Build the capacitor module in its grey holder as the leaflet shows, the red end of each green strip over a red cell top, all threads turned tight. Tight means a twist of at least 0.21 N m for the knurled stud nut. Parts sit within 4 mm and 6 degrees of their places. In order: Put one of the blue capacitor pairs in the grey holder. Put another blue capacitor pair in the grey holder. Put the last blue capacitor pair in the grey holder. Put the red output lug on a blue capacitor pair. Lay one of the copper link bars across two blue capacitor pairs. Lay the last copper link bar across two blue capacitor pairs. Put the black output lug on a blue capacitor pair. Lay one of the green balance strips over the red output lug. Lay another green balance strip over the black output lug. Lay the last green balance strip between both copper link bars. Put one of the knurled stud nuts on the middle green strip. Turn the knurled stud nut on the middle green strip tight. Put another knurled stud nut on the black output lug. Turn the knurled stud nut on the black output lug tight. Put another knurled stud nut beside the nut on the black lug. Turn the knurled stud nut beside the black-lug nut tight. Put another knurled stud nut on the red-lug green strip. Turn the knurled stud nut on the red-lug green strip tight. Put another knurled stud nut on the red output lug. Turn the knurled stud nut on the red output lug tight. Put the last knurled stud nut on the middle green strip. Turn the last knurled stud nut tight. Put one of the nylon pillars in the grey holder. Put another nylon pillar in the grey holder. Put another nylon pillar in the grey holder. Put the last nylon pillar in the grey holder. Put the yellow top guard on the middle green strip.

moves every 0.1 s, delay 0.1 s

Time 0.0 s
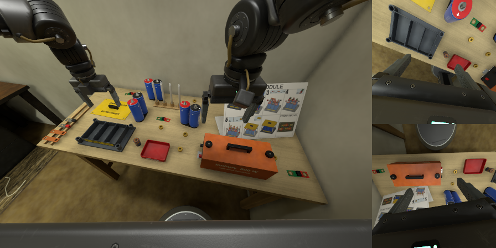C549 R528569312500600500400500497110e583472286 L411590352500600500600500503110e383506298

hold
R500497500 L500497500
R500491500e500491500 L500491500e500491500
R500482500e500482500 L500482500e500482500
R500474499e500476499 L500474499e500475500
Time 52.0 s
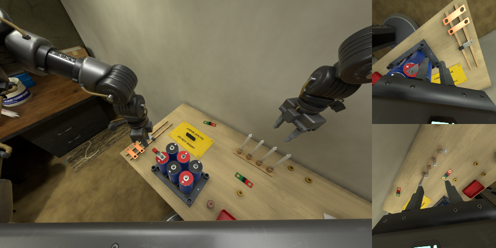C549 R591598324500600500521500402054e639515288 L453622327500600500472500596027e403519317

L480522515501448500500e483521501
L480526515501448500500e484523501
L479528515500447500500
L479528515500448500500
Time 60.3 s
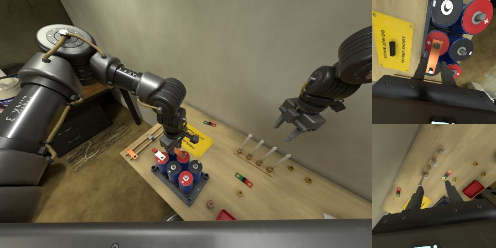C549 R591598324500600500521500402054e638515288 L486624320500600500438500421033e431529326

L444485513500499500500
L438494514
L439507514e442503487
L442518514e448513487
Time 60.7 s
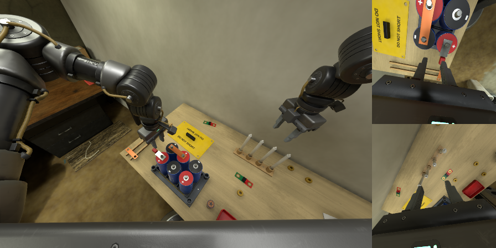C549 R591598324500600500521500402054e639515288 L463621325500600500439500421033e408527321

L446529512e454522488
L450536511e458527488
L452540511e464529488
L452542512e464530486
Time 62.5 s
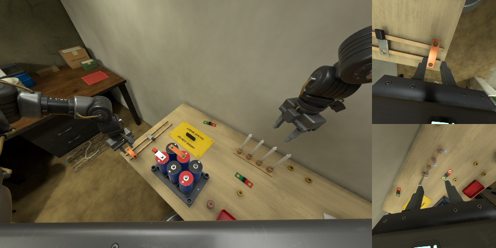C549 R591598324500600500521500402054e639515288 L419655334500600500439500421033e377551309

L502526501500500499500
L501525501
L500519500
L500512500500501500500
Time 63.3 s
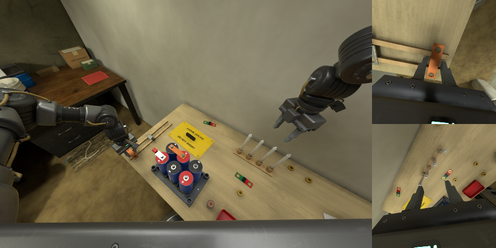C549 R591598324500600500521500402054e639515288 L420667335500600500438500421033e379559310

hold
L499500500500500500467
hold
hold
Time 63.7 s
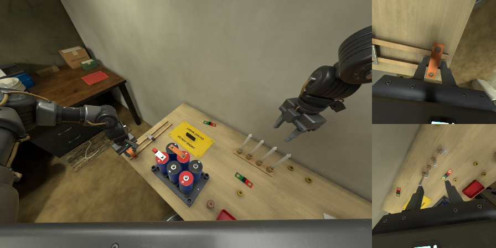C549 R591598324500600500521500402054e639515288 L420667335500600500438500421023e379559310

hold
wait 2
L503493498
L508481495
L517466491
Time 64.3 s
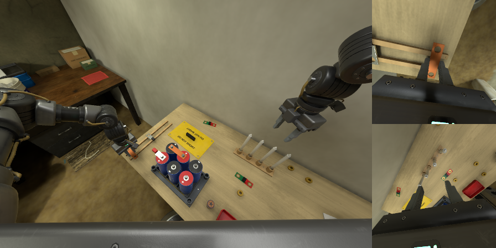C549 R591598324500600500521500402054e639515288 L421664334501600500439500421023e379557310

L527455485
L534449481
L536447480
L536448480
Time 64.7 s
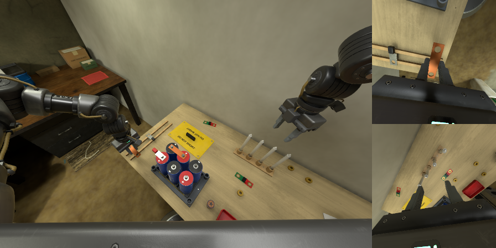C549 R591598324500600500521500402054e639515288 L433645328500600500439501421023e382546312

L537447480
L539449478e531460510
L542453476e537458510
L547464474500500500500e546468513
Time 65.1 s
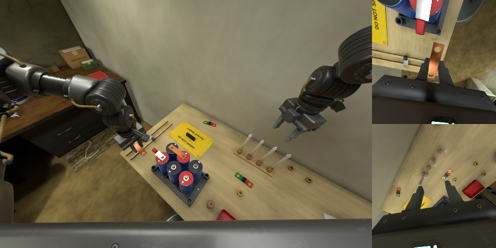C549 R591598324500600500521500402054e639515288 L449625319500600500439501421023e394530316

L553481470e557481517
L558494468
L559500467499500500500
L558502468
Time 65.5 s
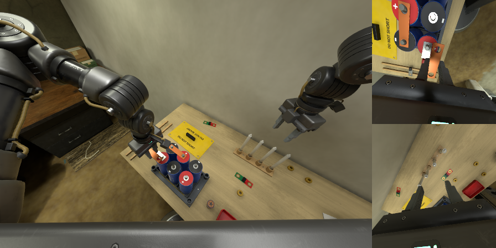C549 R591599324500600500521500402054e639515288 L471620308500600501439500421023e419525324

L556505468
L548508472
L537510479
L522510488
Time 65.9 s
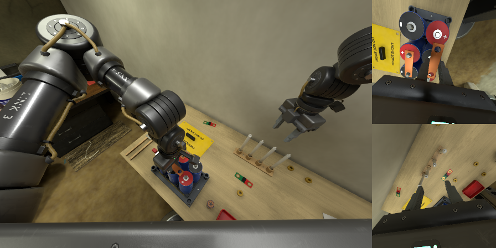C549 R591599324500600500521500402054e638515288 L491623297500600500439500421023e444528326

L509506495
hold
L499500500
hold
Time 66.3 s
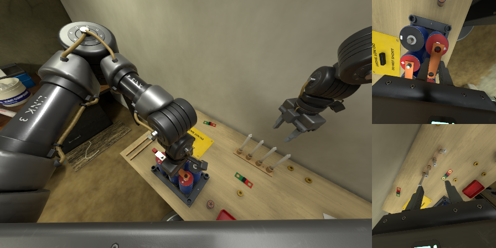C549 R591599324500600500521500402054e639515288 L494625296500600500439500421023e448530326

L500500500
hold
hold
hold
hold
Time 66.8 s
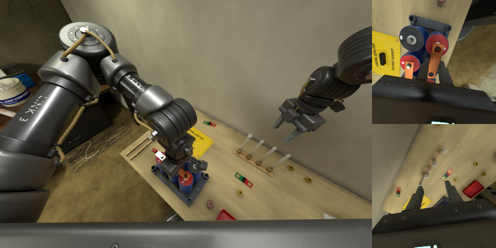C549 R591599324500600500521500402054e639515288 L493625296500600500439500421023e448530326

L500500500
L500501501500501501500
L500503501
L499505500
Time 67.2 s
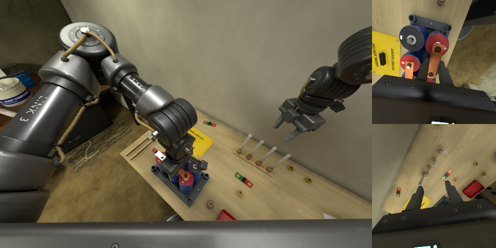C549 R591599324500600500521500402054e639515288 L493625296499600500438500422023e448530326

L499505499e502501500
L500505500
L500504500
L500505500
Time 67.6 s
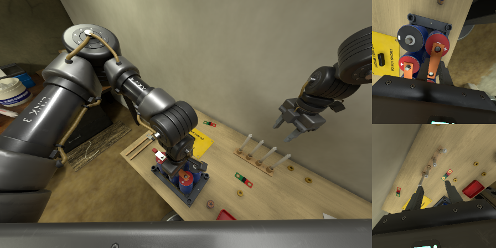C549 R591599324500600500521500402054e639515288 L493628296499600500438500422023e449531326

L500505500
L500505500
L500505500
L500505500
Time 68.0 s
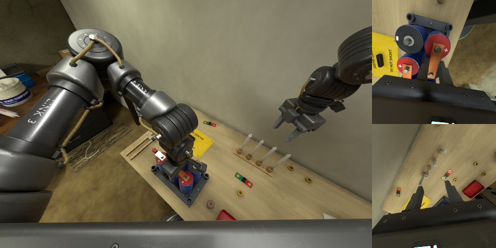C549 R591599324500600500521500402054e639515288 L493630296499600500438500422023e449533327

hold
hold
L500501499500500500510
hold
hold
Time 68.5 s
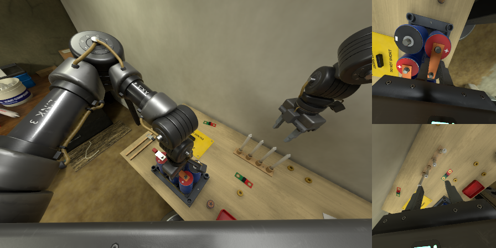C549 R591599324500600500521500402054e639515288 L493630296499600501438500422023e450534327

hold
L499499501
L496488504
L492476511
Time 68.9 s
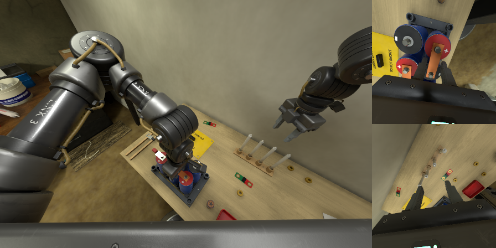C549 R591599324500600500521500402054e639515288 L493630296499600500438500422033e448532327

L481474528
L469481543
L461490554
L459497556500500499500e443499495
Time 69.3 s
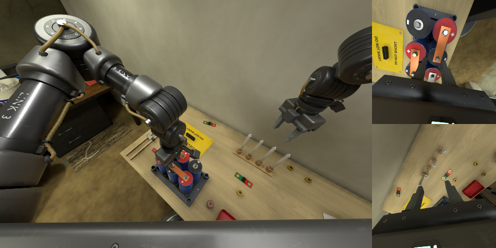C549 R591599324500600500521500402054e638516288 L484621309499600500438500422033e429526326

L460503556e450503494
L462508554500499500500e459509495
L466521549e470517498
L468535546e479526501
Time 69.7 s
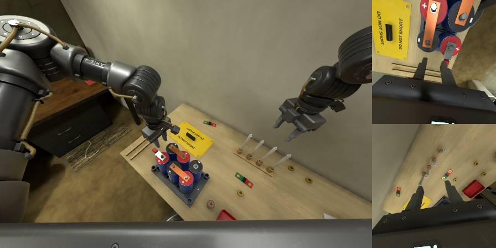C549 R591598324500600500521500402054e639515288 L468623330500600499439500421033e412529323

L470545543501500500500e486532503
L472547541e489532503
L473548539e494533503
L475546537e498534503
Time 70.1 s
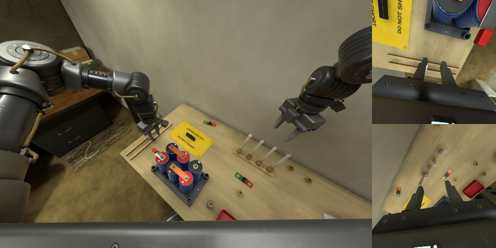C549 R591598324500600500521500402054e639515288 L456640347500600499439500421033e407542324

L480538531e502527503
L486528522e503519503
L494516512
L498506505
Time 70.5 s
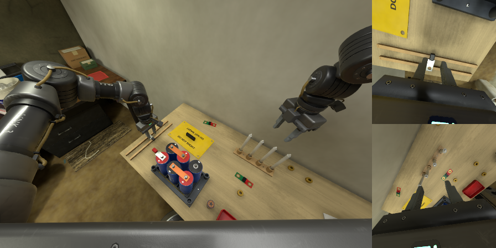C549 R591598324500600500521500402054e639515288 L447654358500600500439500421033e408551325

hold
L500500500
hold
hold
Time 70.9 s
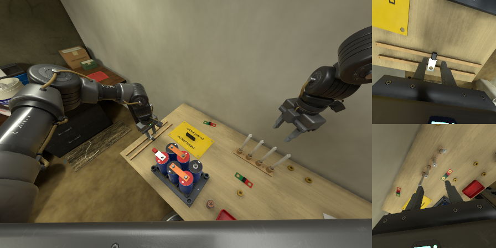C549 R591598324500600500521500402054e639515288 L447655359500600500439500421033e408551325

L500510500500499500497
L501520500
L501526499
L500524500
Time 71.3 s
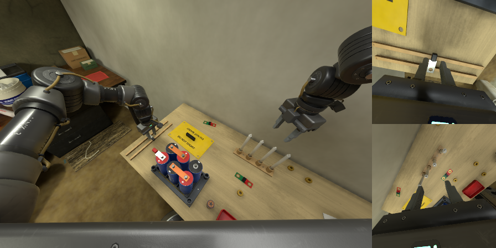C549 R591598324500600500521500402054e639515288 L447660359500600500439500420030e410556326

L500518500
L500510500
L501504499
L500501500
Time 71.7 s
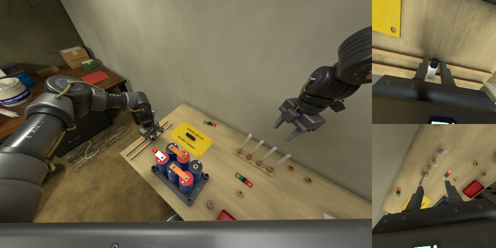C549 R591598324500600500521500402054e639515288 L447666359500600500439500420030e411560326

L500500500
hold
hold
L500500500500500500470
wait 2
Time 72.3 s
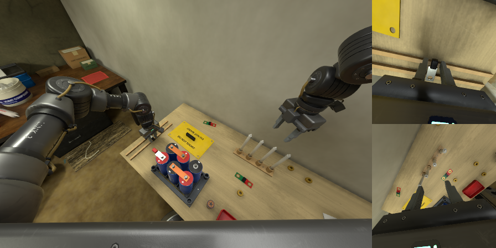C549 R591598324500600500521500402054e639515288 L447666359500600500439500420026e411560326

hold
hold
hold
L502493498
L507481493
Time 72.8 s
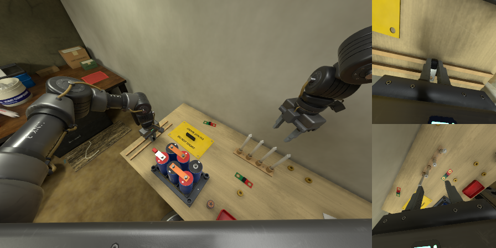C549 R591598324500600500521500402054e639515288 L448666359500600500439500420015e411560326

L515468486
L524458478e501470501
L530452473499500500500e504465501
L532451471e510466501
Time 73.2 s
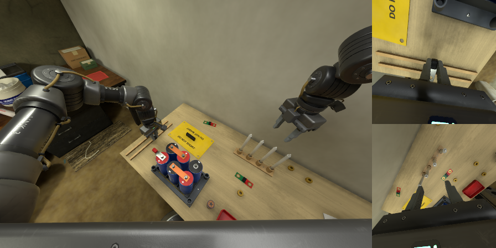C549 R591598324500600500521500402054e639515288 L456650351500600501439501420015e411548326

L532451470e511466500
L532451470e514465499
L532452469
L534452469
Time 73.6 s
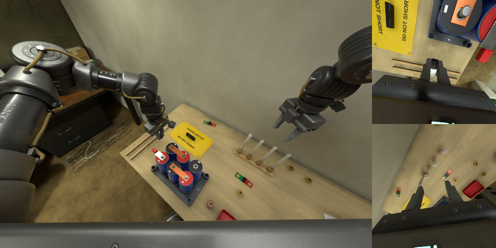C549 R591598324500600500521500402054e639515288 L469630340500600500439500420015e416535325

L537460466
L542474462
L546487458
L548495457e550495501
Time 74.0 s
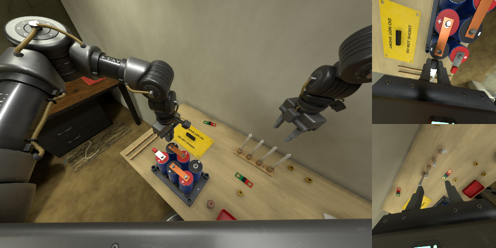C549 R591598324500600500521500402054e639515288 L486618325500600500439500420015e429527326

L549499456e553497499
L549500455e556500496
L548502455e556503493
L547505456e557506490
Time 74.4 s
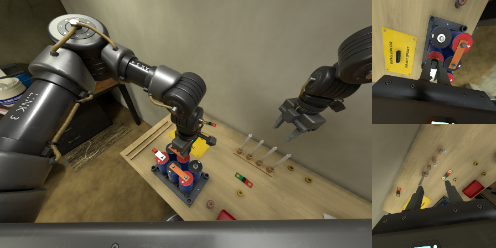C549 R591598324500600500521500402054e638515288 L506619308500600500439500420015e452527325

L540508463500501499500e549508489
L530510472e538509490
L518509483
L508505493
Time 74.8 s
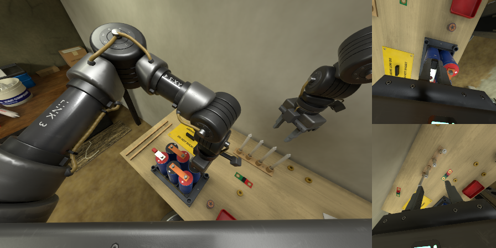C549 R591598324500600500521500402054e638515288 L519622296500600500439500421015e468530321

L501502499
hold
hold
hold
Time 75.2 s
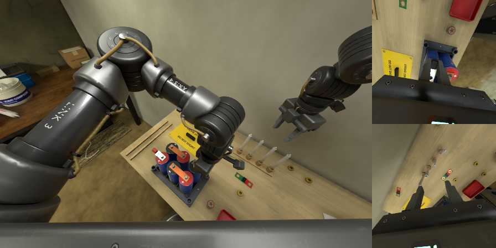C549 R591598324500600500521500402054e639515288 L520623296501600500439500421015e469531321

hold
L500500499500500501500
L499501498
L499503498501500501500
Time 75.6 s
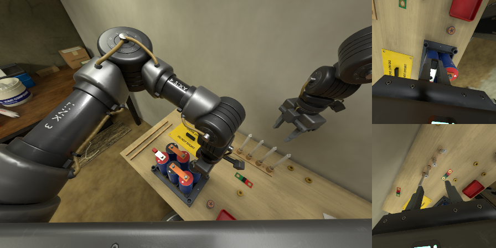C549 R591598324500600500521500402054e639515288 L520623295500600500439500421015e469531321

L499505498
L500506499
L500506500
L500506500
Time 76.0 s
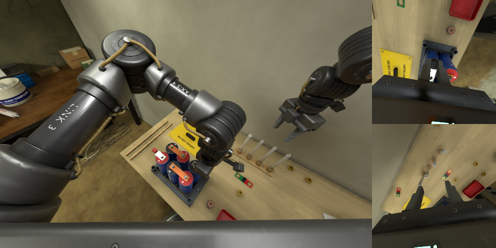C549 R591598324500600500521500402054e638515288 L520626295500600500439500421015e470532321

L500506500
L499506500
L499506500
L499506500
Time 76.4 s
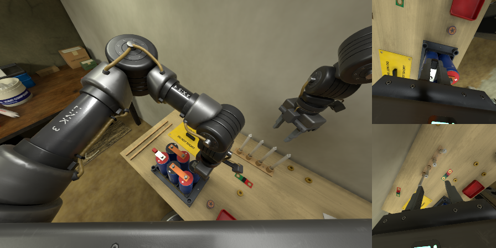C549 R591598324500600500521500402054e638515288 L520628295500600500439500421015e471534321

L499505500
L499503500
hold
hold
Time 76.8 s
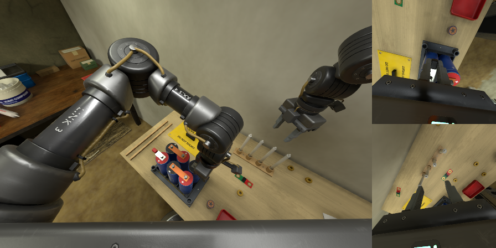C549 R591598324500600500521500402054e638515288 L520629295500600500439500421015e471535321

hold
R496506508501509500480 L499500500500500500512
R492513517502518500500 L499498500
R488522528504529500500 L495487503499499501500
R485527536505536500500 L487476507499496500500
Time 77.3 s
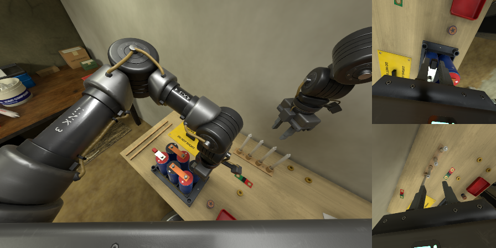C549 R589602328500600502505502400034e636517294 L519629295500600500439500421027e470534322

R484530539505540499500e475511535 L469474515500491500500
R484529537505539498500e472511535 L451479522500487500500e448470508
R486523530504532498500e476510529 L439483526500484500500e438470506
R489516521503523499500e482509521 L437484525500483500500e432477504
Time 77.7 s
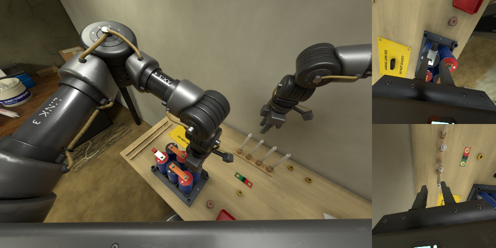C549 R583613342504600507454508412034e625522306 L505619301499600500450500413027e451523323

R495509511502512499500 L437485522500483500500e429487502
L437485521500482501500e427489497
R501500500501501500500 L436485519500482501500e427489491
L436486517500482501500e427490485
